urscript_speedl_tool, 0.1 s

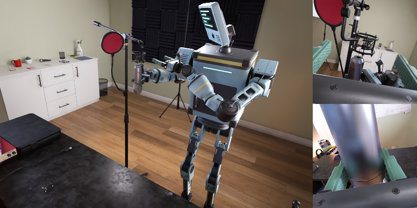R -109 461 1382, -29 -3 -96, -96 1 29, 52. L 41 277 1283, -77 -18 61, 62 0 79, 110. Camera 855, 2 41 91, 100 -6 0

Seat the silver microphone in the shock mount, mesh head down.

speedl(in_tool([0.002, 0.010, -0.002, 0.00, 0.00, 0.00]), a=5) # right
rq_move(158) # right
speedl(in_tool([0.000, 0.000, 0.000, 0.00, 0.00, 0.00]), a=5) # left
rq_move(0) # left
